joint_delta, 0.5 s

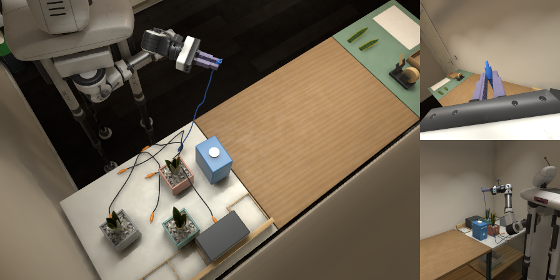R joints -113 87 31 126 130 91 -43, 458 431 544, 57 81 -11, 82 -57 0, 13. Torso joints 661. Base. Camera 1112 162 1465, -39 16 -91, 31 95 4

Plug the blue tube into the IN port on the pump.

R527566465460468520492487 B500500500
